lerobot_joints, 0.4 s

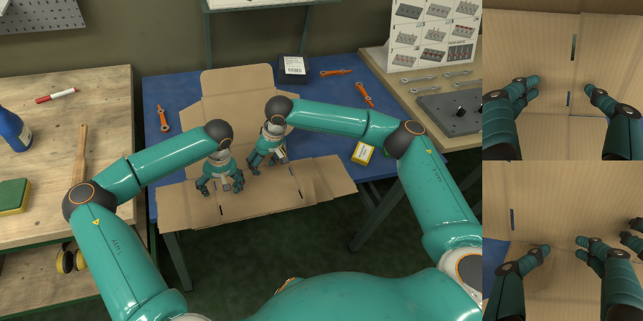R joints 107 42 -70 86 87 -88 -39, 554 -37 882, 7 6 -100, -28 96 4, 38, tips 0 -28 145, 12 27 147, -12 28 147. L joints 103 54 -70 101 89 -90 -20, 504 108 868, 1 0 -100, -1 100 0, 69, tips 0 43 145, 12 -42 146, -12 -46 146. Torso joints 400. Base. Camera 23 181 1608, 60 -17 -78, -23 -97 3
{"right_j1.pos": 107.3, "right_j2.pos": 42.2, "right_j3.pos": -69.6, "right_j4.pos": 85.9, "right_j5.pos": 87.0, "right_j6.pos": -88.4, "right_j7.pos": -39.5, "right_grip.pos": 30, "right_thumb_x.pos": 0.0, "right_thumb_y.pos": -27.6, "right_thumb_z.pos": 145.2, "right_index_x.pos": 11.5, "right_index_y.pos": 27.5, "right_index_z.pos": 146.7, "right_middle_x.pos": -11.5, "right_middle_y.pos": 27.6, "right_middle_z.pos": 146.7, "left_j1.pos": 103.2, "left_j2.pos": 54.2, "left_j3.pos": -70.0, "left_j4.pos": 101.3, "left_j5.pos": 89.4, "left_j6.pos": -89.8, "left_j7.pos": -19.5, "left_grip.pos": 55, "left_thumb_x.pos": 0.0, "left_thumb_y.pos": 42.6, "left_thumb_z.pos": 144.9, "left_index_x.pos": 11.5, "left_index_y.pos": -41.9, "left_index_z.pos": 145.6, "left_middle_x.pos": -11.5, "left_middle_y.pos": -45.7, "left_middle_z.pos": 145.9, "t1.pos": 400.2, "forward.pos": 0.0, "left.pos": 0.0, "turn_left.pos": 0.0}

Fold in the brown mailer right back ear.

{"right_j1.pos": 108.9, "right_j2.pos": 52.8, "right_j3.pos": -64.1, "right_j4.pos": 99.2, "right_j5.pos": 94.5, "right_j6.pos": -90.0, "right_j7.pos": -33.5, "right_grip.pos": 53, "right_thumb_x.pos": 0.0, "right_thumb_y.pos": -44.6, "right_thumb_z.pos": 145.2, "right_index_x.pos": 11.5, "right_index_y.pos": 39.5, "right_index_z.pos": 146.7, "right_middle_x.pos": -11.5, "right_middle_y.pos": 39.6, "right_middle_z.pos": 146.7, "left_j1.pos": 102.6, "left_j2.pos": 53.4, "left_j3.pos": -71.3, "left_j4.pos": 101.0, "left_j5.pos": 88.3, "left_j6.pos": -89.9, "left_j7.pos": -19.2, "left_grip.pos": 56, "left_thumb_x.pos": 0.0, "left_thumb_y.pos": 43.7, "left_thumb_z.pos": 145.6, "left_index_x.pos": 11.5, "left_index_y.pos": -43.6, "left_index_z.pos": 146.8, "left_middle_x.pos": -11.5, "left_middle_y.pos": -44.2, "left_middle_z.pos": 146.4, "t1.pos": 401.0, "forward.pos": 0.2, "left.pos": 0.0, "turn_left.pos": 0.0}
